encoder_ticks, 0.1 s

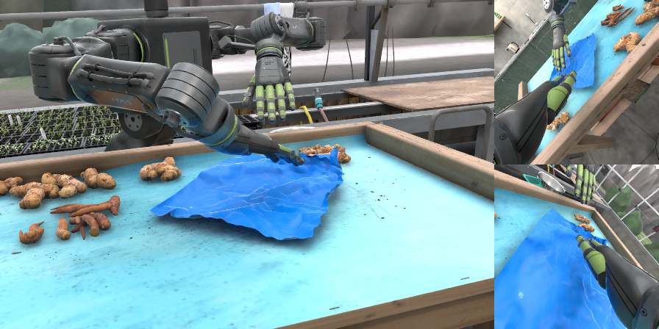R joints 86 60 -91 55 135 -84 -89, 514 -402 920, 2 13 -99, 18 98 13, 29, tips 56 104 74, 27 141 99, 5 154 102, -18 143 99, -40 123 85. L joints 92 14 -86 106 72 -61 35, 405 -121 977, 2 -3 -100, -47 88 -3, 29, tips 55 -104 74, 26 -142 99, 4 -154 102, -17 -143 100, -39 -123 85. Torso joints 376. Camera 843 -971 1181, -48 82 -31, 87 49 -5
3032,2731,1018,2675,3584,1096,1037,29,56,104,74,27,141,99,5,154,102,-18,143,99,-40,123,85,3097,2212,1075,3257,2864,1353,2448,29,55,-104,74,26,-142,99,4,-154,102,-17,-143,100,-39,-123,85,376

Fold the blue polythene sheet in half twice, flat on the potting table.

3011,2745,1029,2707,3582,1137,1057,29,56,104,74,26,142,99,5,154,102,-17,143,100,-40,123,85,3073,2155,1054,3202,2821,1369,2466,29,55,-103,75,27,-141,100,4,-154,102,-18,-143,99,-39,-122,86,376
